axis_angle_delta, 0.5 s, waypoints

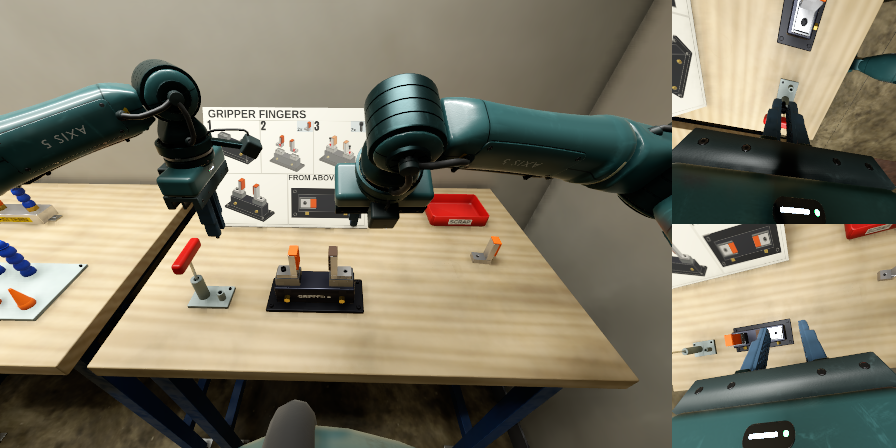R 439 -108 210, 51 -5 -86, -12 -99 -1, 40. L 492 143 177, 0 0 -100, -99 16 0, 9. Base. Head -8 39. Camera 115 -11 469, 77 -10 -63, -13 -99 0

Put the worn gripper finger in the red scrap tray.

right position: -1.7 6.6 -3.1; rotation: -0.10 -0.87 -0.48 5.7
left position: 0.4 2.2 0.0; rotation: 0.82 -0.54 0.20 0.2; gripper: 0.0
head: -0.2 -0.1
